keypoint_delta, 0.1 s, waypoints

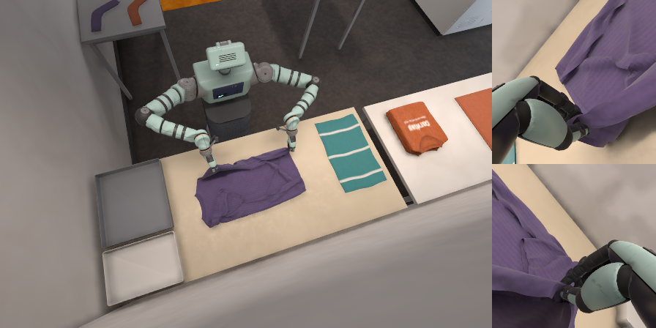R -143 1241 427, 4 100 -8, 38 -9 -92, 0, tips 13 37 103, 19 47 106, 3 44 104. L 307 1343 598, 0 100 0, -30 0 95, 0, tips 13 -35 103, 17 -48 105, 5 -47 105. Base. Camera 1430, 2 94 34, 100 -3 0

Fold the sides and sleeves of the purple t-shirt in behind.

R520520442498500505501500497t504530482i497476488m501491495 L508510476501500500501499500t504471483i499524488m499510495 B500500500
